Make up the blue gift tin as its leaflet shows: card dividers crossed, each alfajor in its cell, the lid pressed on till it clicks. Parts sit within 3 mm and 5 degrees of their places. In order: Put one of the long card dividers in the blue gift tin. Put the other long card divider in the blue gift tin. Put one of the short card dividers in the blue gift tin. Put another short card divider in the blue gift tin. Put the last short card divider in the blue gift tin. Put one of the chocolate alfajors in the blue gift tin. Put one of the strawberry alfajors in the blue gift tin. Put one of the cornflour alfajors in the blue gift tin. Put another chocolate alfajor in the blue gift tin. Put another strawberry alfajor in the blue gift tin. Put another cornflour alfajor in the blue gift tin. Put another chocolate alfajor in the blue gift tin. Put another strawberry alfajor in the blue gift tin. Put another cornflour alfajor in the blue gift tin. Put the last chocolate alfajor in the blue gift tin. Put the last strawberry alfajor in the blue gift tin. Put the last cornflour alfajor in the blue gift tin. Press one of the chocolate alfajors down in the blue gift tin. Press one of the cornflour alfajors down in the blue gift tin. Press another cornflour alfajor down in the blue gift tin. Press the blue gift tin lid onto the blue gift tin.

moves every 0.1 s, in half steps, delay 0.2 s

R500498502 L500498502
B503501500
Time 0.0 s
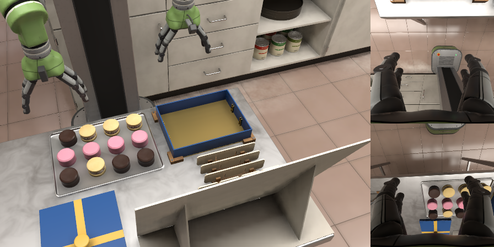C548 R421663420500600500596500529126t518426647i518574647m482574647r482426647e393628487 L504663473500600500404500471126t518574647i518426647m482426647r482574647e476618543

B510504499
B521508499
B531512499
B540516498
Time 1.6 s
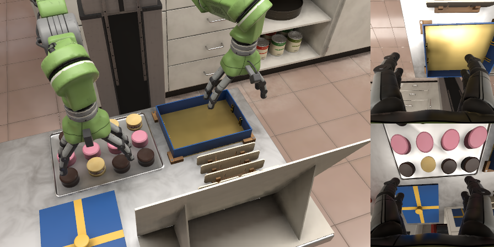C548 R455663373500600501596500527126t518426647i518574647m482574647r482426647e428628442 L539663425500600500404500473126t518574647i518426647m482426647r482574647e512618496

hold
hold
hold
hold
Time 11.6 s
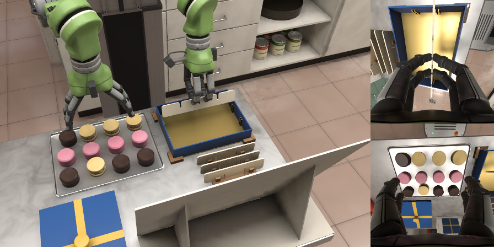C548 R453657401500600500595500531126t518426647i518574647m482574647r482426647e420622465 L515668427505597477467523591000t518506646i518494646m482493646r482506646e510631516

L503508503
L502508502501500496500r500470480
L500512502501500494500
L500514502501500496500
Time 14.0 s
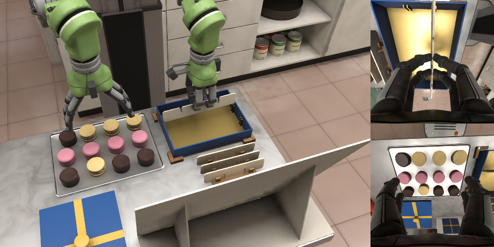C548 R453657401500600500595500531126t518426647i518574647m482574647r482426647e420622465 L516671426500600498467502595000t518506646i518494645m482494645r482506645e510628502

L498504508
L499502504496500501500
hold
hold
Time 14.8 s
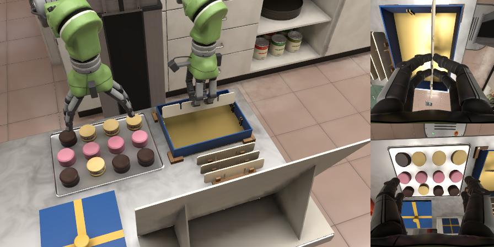C548 R453657401500600500595500531126t518426647i518574647m482574647r482426647e420621465 L515670427497599488468511594000t518506646i518494645m482494645r482506645e510630508

L498496502489500494500
L500502502
L500510502
L502510500
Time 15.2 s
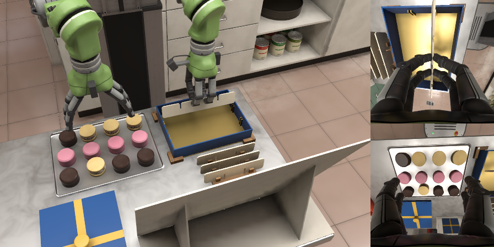C548 R453657401500600500595500531126t518426647i518574647m482574647r482426647e420621465 L515669427500599484468515594000t518506646i518494645m482494645r482506645e510631510

L503506503
L502506502501500496500
L498510502502500492500
L498512502
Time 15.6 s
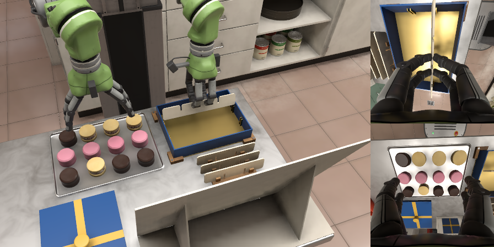C548 R453657401500600500595500531126t518426647i518574647m482574647r482426647e420621465 L515671427500599483468516594000t518506646i518494645m482494645r482506645e510632511

L500512502
hold
L499504504
L498504508
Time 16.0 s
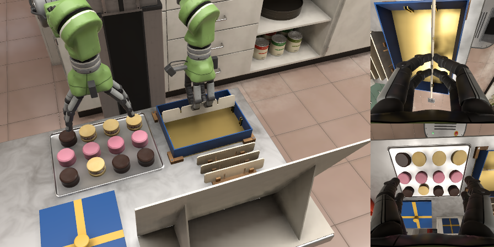C548 R453657401500600500595500531126t518426647i518574647m482574647r482426647e420621465 L515673427503599484469516594000t518506646i518494645m482494645r482506645e510633511

L496504509502500500500
L499506504511500504500
L501502494523500507500
L505502487531500509500
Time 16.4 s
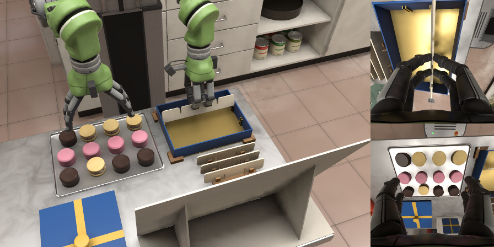C548 R453657401500600500595500531126t518426647i518574647m482574647r482426647e420622465 L515674428503599484469516594000t518506646i518494645m482494645r482506645e510633512

L505502485530500511500
L504500491519500506500
hold
L500498502500500500500
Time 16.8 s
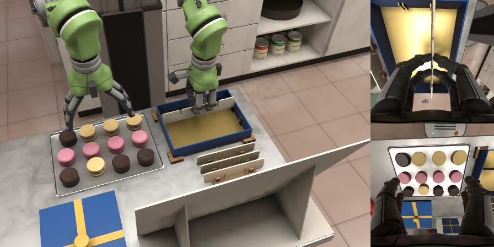C548 R453657401500600500595500531126t518426647i518574647m482574647r482426647e420622465 L516675426497600504468495595000t518506646i518494645m482494645r482506645e511628498

L499498504
hold
L500506502
L500512502
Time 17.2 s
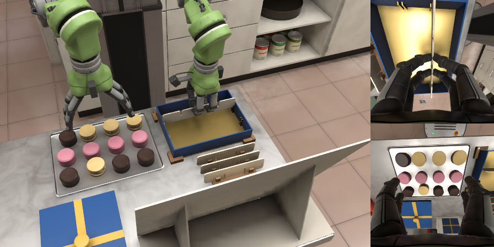C548 R453657401500600500595500531126t518426647i518574647m482574647r482426647e420622465 L516674425496600507468492595000t518506646i518494645m482494645r482506645e511626496

L500516502
L500518502m500531479r500468479
L500518502
L500514502
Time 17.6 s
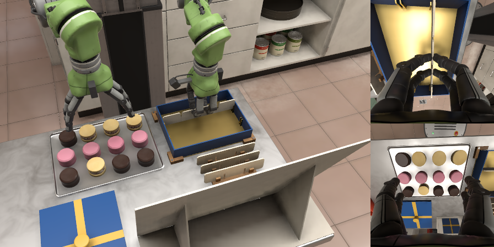C548 R453657401500600500595500531126t518426647i518574647m482574647r482426647e420622465 L516677425496600507468492595000t518506646i518494645m482494645r482506645e511628497

L500508502
hold
hold
Lt500483491i500524486m500525486r500475486
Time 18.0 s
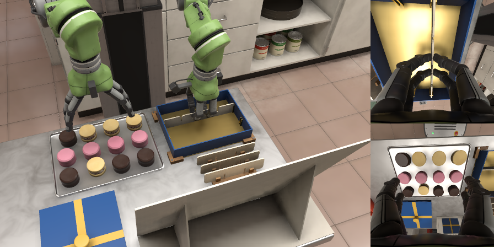C548 R453657401500600500595500531126t518426647i518574647m482574647r482426647e420622465 L516680425496600507468492595000t518506646i518494645m482494645r482506645e511629497

Lt500494497i500509496m500509496r500491496
Lt500501500i500499500m500499500r500501500
Lt500501500m500499500
Lt500501500i500499500m500498500r500501500
Lt500502500i500498500m500498500r500501500
Lt500506500i500494500m500494500r500505500
Lt500508500i500490500m500492501r500509500
Li500492500r500507500
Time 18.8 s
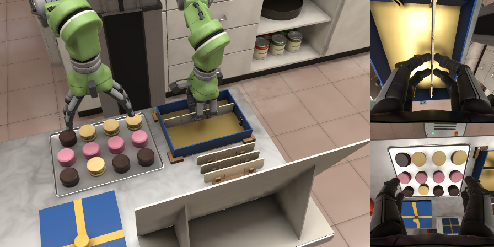C548 R453657401500600500595500531126t518426647i518574647m482574647r482426647e420622465 L516680425496600507468492595003t518510646i518491646m482491645r482509646e511629497

hold
L500496502i500499501
L500486502
L500474502
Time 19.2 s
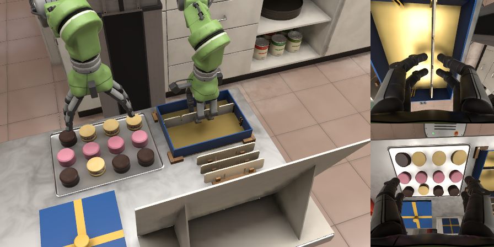C548 R453657401500600500595500531126t518426647i518574647m482574647r482426647e420622465 L516680425496600507468492595018t518517646i518483646m482484646r482517646e511629497

L500464498
L502460492t500498500i500503499m500502500r500498500
L508464473i500504498m500503499
L514468452t500491497i500514495m500514495r500487496
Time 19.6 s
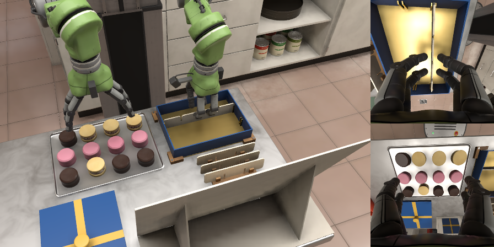C548 R453657401500600500595500531126t518426647i518574647m482574647r482426647e420622465 L516674425496600507468492595018t518517646i518483647m482483646r482517646e511627496

L520474433498500500500t500497500i500502500m500502500r500497500
L525482421497500497500t500495498i500507498m500507498r500492497
L529488410495502497500t500502502i500495503m500495503r500504502
L531494400495502497500t500498499i500503499m500504499r500496499
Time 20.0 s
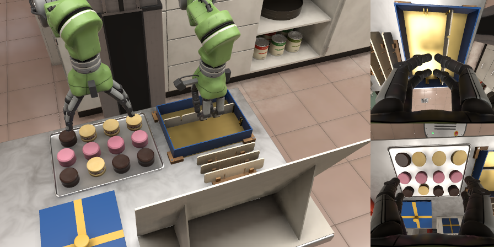C548 R453657401500600500595500531126t518426647i518574647m482574647r482426647e420622465 L520668413496600507468493595005t518511645i518491644m482491644r482510645e512622486

L530496396495500497500t500493497i500510496m500510496r500490496
L532496396493500496500t500501501i500497501m500497501r500503502
L531496402
L527496410493502496500
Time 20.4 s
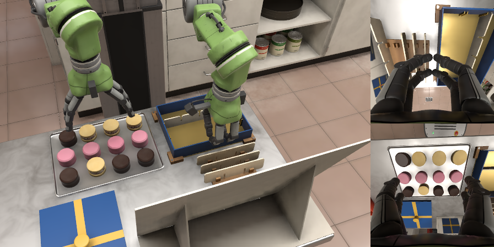C548 R453657401500600500595500531126t518426647i518574647m482574647r482426647e420622465 L526667391498600505469495595000t518508644i518495643m482494644r482506644e516619466

L522496427t500502501r500503501
L517498446494500499500
L511498466494500499500
L507498479
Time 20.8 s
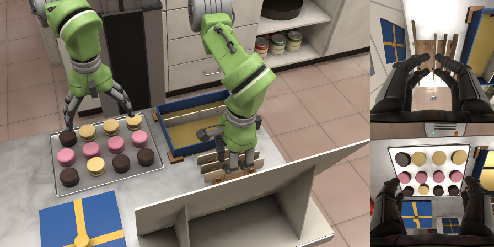C548 R453657401500600500595500531126t518426647i518574647m482574647r482426647e420622465 L532667373499600503470497595009t518512647i518487646m482487646r482512647e519614448

hold
hold
L500500502
hold
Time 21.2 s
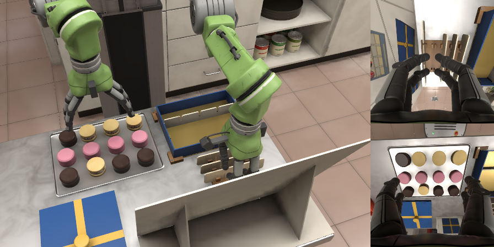C548 R453657401500600500595500531126t518426647i518574647m482574647r482426647e420621465 L533667369500600501470499595009t518512647i518487646m482487646r482513647e520613444

hold
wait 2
L504502499494500499500e501498506
L511506496489500496500
L520514492481500494500
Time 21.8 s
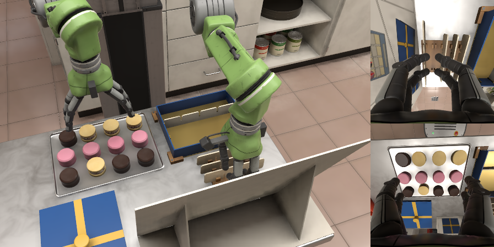C548 R453657401500600500595500531126t518426647i518574647m482574647r482426647e420621465 L534667369500600500470500595009t518513647i518487646m482487646r482513647e520613444

L525520489475500493500
L522526490477500493500
L518532494483500494500
L509534498491500496500
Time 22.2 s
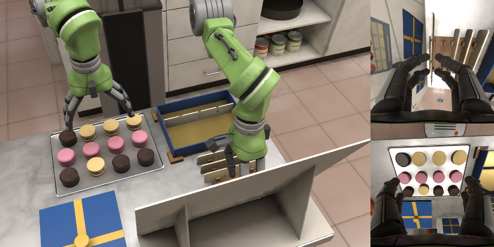C548 R453657401500600500595500531126t518426647i518574647m482574647r482426647e420621465 L538670366504599486470515594010t518513647i518487646m482487646r482513647e521618449

L502530500
L500522502
L500518502
L500510502
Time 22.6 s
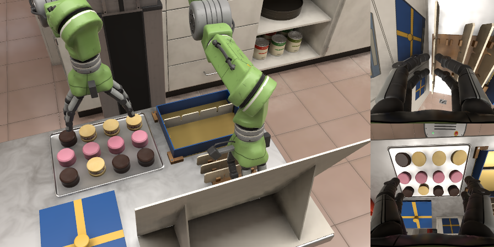C548 R453657401500600500595500531126t518426647i518574647m482574647r482426647e420621465 L540677365506598480470521593010t518513647i518487646m482487646r482513647e520623452

hold
hold
Lt500497500i500502500m500502500r500497500
Lt500495500i500504500m500504500r500495500
Lt500495500r500495500
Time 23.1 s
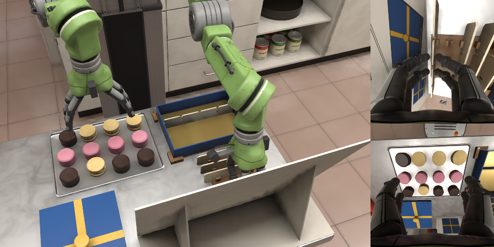C548 R453657401500600500595500531126t518426647i518574647m482574647r482426647e420621465 L540679365506598480470521593010t518513647i518487646m482487646r482513647e520624453

Lt500495500i500504500m500504500r500494500
Lt500499500i500504500m500505500r500495500
Lt500498499i500501500m500502500r500497499
Lt500489495i500514493m500514493r500485492
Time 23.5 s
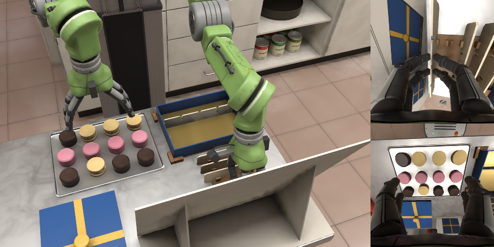C548 R453657401500600500595500531126t518426647i518574647m482574647r482426647e420621465 L540679365506598480470521593002t518508647i518490646m482490647r482509647e520624453

Lt500480489i500526485m500526484r500473483
Lt500476485i500533478m500533477r500466476
Li500531480m500531479r500467478
Lm500531480r500468479
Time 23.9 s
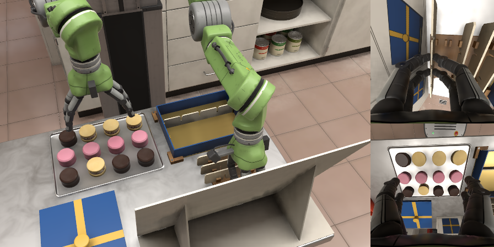C548 R453657401500600500595500531126t518426647i518574647m482574647r482426647e420621465 L540679365506598480470521593000t518506646i518492646m482493646r482506646e520624453

Lt500478487
L500492502i500531480
L500482502
L500470502
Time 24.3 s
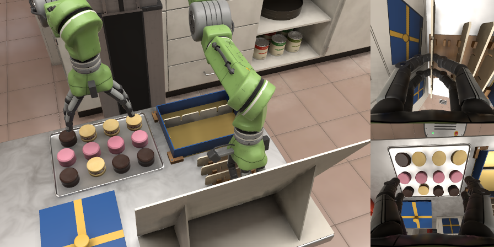C548 R453657401500600500595500531126t518426647i518574647m482574647r482426647e420621465 L540679365506598480470521593000t518505646i518493645m482493645r482506646e520624453

L498458502
L496454509
L491456525504500501500
L483464543505500503500
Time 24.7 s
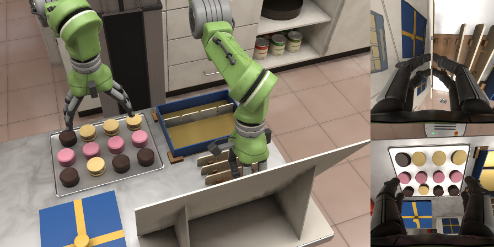C548 R453657401500600500595500531126t518426647i518574647m482574647r482426647e420621465 L540672365507598480470521593000t518505646i518493645m482493645r482506646e520622453

L476470556509500504500
L471480571511500506500
L464492584515500507500
L462500594517500508500
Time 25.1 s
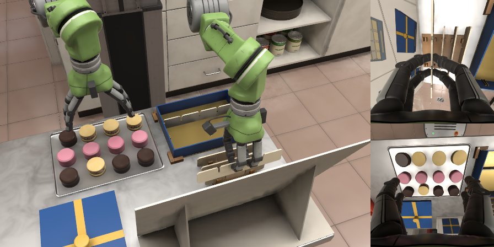C548 R453657401500600500595500531126t518426647i518574647m482574647r482426647e420621465 L536665375505599484470517594000t518505646i518493645m482493645r482506646e519621458

L458502600517498508500
L459506598517498508500
L463508588517500508500
L470508573515500507500e491498543
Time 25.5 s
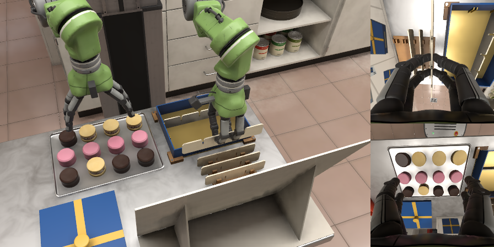C548 R453657401500600500595500531126t518426647i518574647m482574647r482426647e420621465 L527665395500600494468506595000t518505646i518493645m482493645r482506646e516621471

L478508557511500504500e493506531
L483508539507500504500e495508522
L489508524505500503500e498504512
L495506515e499502504
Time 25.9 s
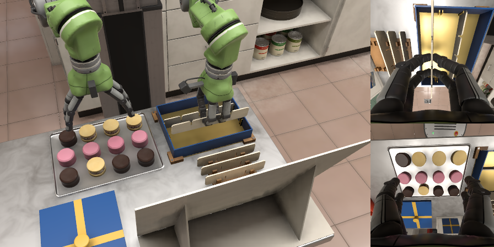C548 R453657401500600500595500531126t518426647i518574647m482574647r482426647e420621465 L521666409496600502468497595000t518505646i518493645m482493645r482506646e513621482

hold
L499500504502500500500
hold
hold
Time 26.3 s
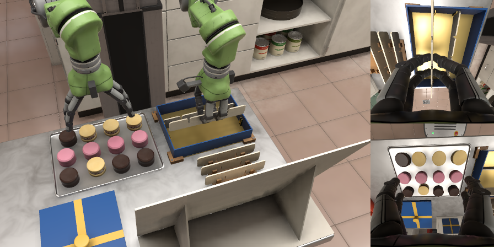C548 R453657401500600500595500531126t518426647i518574647m482574647r482426647e420622465 L520667412495600503468495595000t518505646i518493645m482493645r482506646e513622484

hold
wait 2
L500508500515500505500
L500514498529502510500
L499514496523502509500
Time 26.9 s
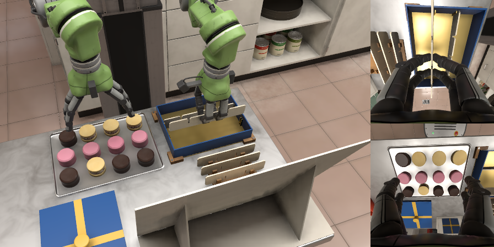C548 R453657401500600500595500531126t518426647i518574647m482574647r482426647e420622465 L520668412494600505469493595000t518505646i518493645m482493645r482506646e513622484

L500514500
L501510504
L503506507
L501506504499500496500
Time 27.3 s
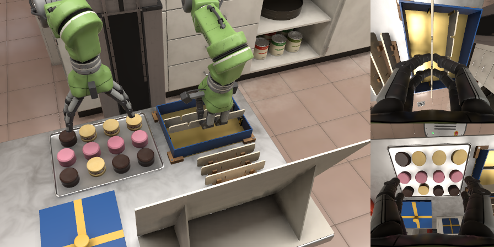C548 R453657401500600500595500531126t518426647i518574647m482574647r482426647e420622465 L521671411489598519470479593000t518505646i518493645m482493645r482506646e515617475

L498510502502500492500
L498512500
L500510500
hold
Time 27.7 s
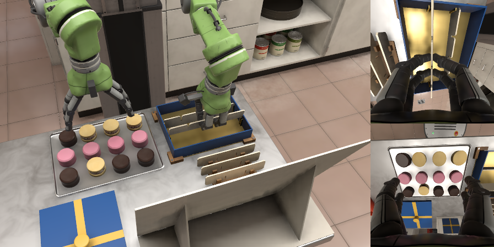C548 R453657401500600500595500531126t518426647i518574647m482574647r482426647e420622465 L520673412492598519470479593000t519505646i518493645m482493645r482506646e514619475

L500502502
L500504498
L501504494498500500500
L500504500489500496500
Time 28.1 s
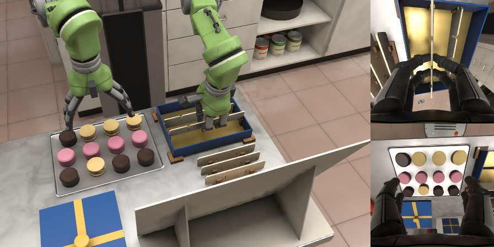C548 R453657401500600500595500531126t518426647i518574647m482574647r482426647e420622465 L520674411493598519470479593000t518505646i518493645m482493645r482506646e514619475

L498502510477500493500
L494502517470500489500
L494502517468500489500
L498500512479500493500
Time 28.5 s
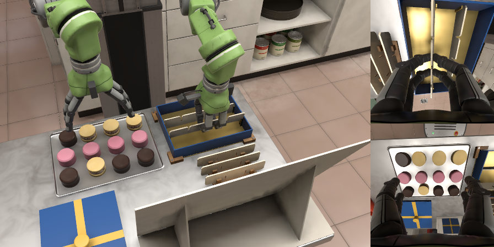C548 R453657401500600500595500531126t518426647i518574647m482574647r482426647e420622465 L520675411496600509469490595000t518505646i518493645m482493645r482506646e513623480

hold
L500500502
hold
L500500502e500490502
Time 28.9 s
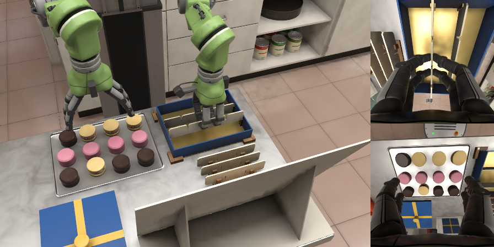C548 R453657401500600500595500531126t518426647i518574647m482574647r482426647e420621465 L520675413500600496469504595000t518505646i518493645m482493645r482506646e512628490

L500504502
L499510504
L500516502
L500520502
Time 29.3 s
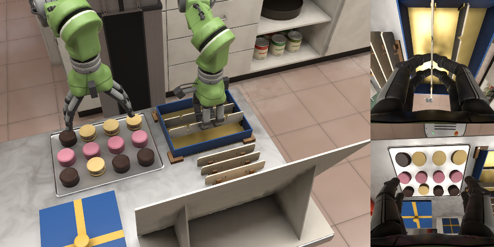C548 R453657401500600500595500531126t518426647i518574647m482574647r482426647e420621465 L520675413500600497469503595000t518505646i518493645m482493645r482506646e512627490

L500518502
L500514502498500500500t500479487i500532479
L500506502
hold
